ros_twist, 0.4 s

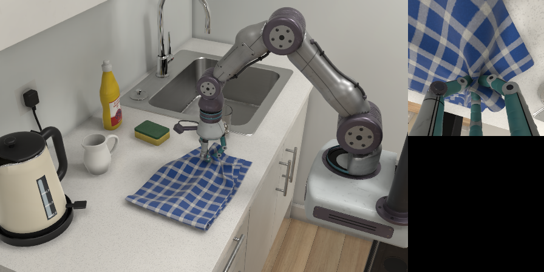R 427 47 37, -1 0 -100, -4 -100 0, 7, tips 0 -11 120, 9 5 120, -7 4 119. Camera 38 1003 781, 33 -77 -55, -92 -40 1

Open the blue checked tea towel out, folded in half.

twist: {linear: {x: -0.001, y: -0.014, z: -0.043}, angular: {x: 0.00, y: 0.00, z: 0.00}}
gripper: {position: 0.000}
thumb: {thumb_x: 0.000, thumb_y: 0.000, thumb_z: 0.000}
index: {index_x: 0.000, index_y: 0.000, index_z: 0.000}
middle: {middle_x: 0.000, middle_y: 0.000, middle_z: 0.000}
